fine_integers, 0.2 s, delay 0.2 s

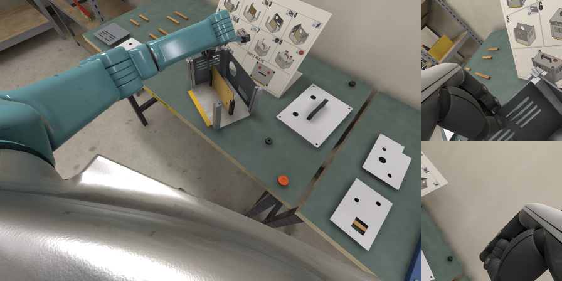R 511 -320 1145, 50 8 -86, 85 15 51, 0, tips 21 44 81, 18 47 124, 6 44 75. L 649 271 981, 13 11 -99, -69 -70 -17, 0, tips 15 -38 124, 21 -53 125, 4 -52 126. Base. Head 23 62. Camera 99 25 1437, 44 19 -88, 39 -92 0
51098,-31953,114455,17654,20970,5698,0,2060,4373,8060,1763,4730,12440,597,4357,7454,64910,27091,98076,-27621,11335,-1197,0,1489,-3842,12365,2107,-5263,12543,428,-5182,12561,0,0,0,4015,10757

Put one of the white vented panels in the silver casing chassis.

51120,-31944,114454,17654,20972,5696,0,2056,4384,8066,1732,4825,12435,596,4357,7444,64936,27127,98017,-27622,11332,-1186,1051,1475,-3123,12375,2111,-6055,12551,450,-5966,12563,2,0,0,4011,10754
